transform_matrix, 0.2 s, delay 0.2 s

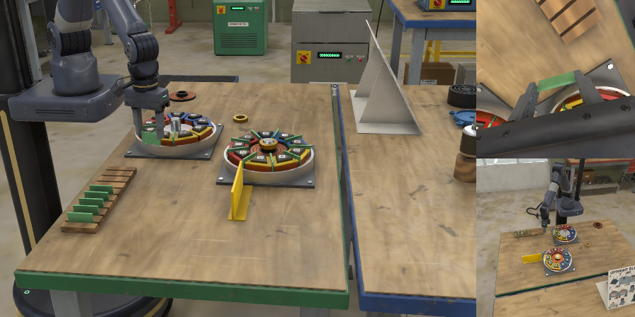R 391 -309 111, 0 -1 -100, -94 34 0, 57. Base. Camera 813 -1547 641, -14 89 -43, 99 14 -3
matrix: -0.337 -0.942 -0.003 0.391 -0.942 0.337 -0.011 -0.309 0.012 -0.001 -1.000 0.111; gripper: 0.057
base: 0.000 0.000 0.000

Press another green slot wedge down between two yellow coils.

matrix: -0.567 -0.824 0.002 0.451 -0.824 0.566 -0.003 -0.208 0.002 -0.004 -1.000 0.113; gripper: 0.049
